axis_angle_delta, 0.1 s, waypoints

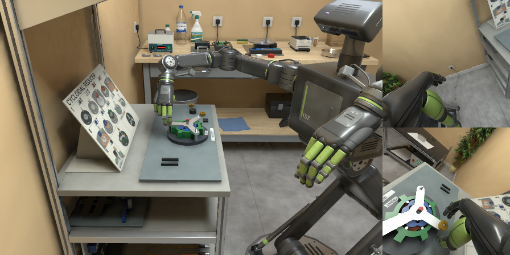R 495 -369 87, -1 -1 -100, 41 91 -1, 48, tips 15 15 124, 23 78 125, 6 78 125, -9 40 66, -22 39 59. L 351 305 261, -1 0 -100, -100 -1 1, 96, tips 15 12 123, 21 -106 124, 4 -106 125, -13 -107 122, -28 -104 102. Base. Camera 781 691 618, -30 -83 -46, -94 34 1

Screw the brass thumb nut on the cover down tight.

right position: -0.1 -0.2 -0.2; rotation: 0.06 -0.35 0.94 0.5; gripper: 3.9; thumb: 0.0 0.5 0.0; index: 0.0 -0.5 0.0; middle: 0.0 -0.5 0.0; ring: 0.0 0.0 0.0; little: 0.0 0.0 0.0
left position: 0.0 0.0 0.1; rotation: 0.27 -0.46 -0.85 0.6
base: 0.0 0.0 0.0
